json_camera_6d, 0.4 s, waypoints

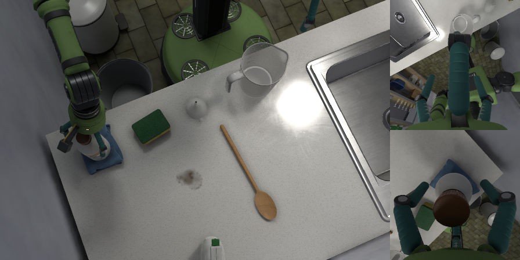R -271 22 1062, -14 50 85, -98 3 -18, 102. L 218 -252 805, 0 21 98, -92 38 -9, 102. Camera 2055, 0 -21 -98
{"right": {"position": [-0.271, 0.022, 1.062], "rotation": [0.114, 0.865, -0.489, -0.984, 0.030, -0.178], "gripper": 0.102}, "left": {"position": [0.218, -0.252, 0.805], "rotation": [0.388, 0.900, -0.197, -0.922, 0.378, -0.086], "gripper": 0.102}}

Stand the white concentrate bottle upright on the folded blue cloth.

{"right": {"position": [-0.261, -0.019, 0.966], "rotation": [0.116, 0.865, -0.488, -0.983, 0.031, -0.179], "gripper": 0.102}, "left": {"position": [0.218, -0.253, 0.805], "rotation": [0.388, 0.900, -0.197, -0.922, 0.378, -0.086], "gripper": 0.102}}
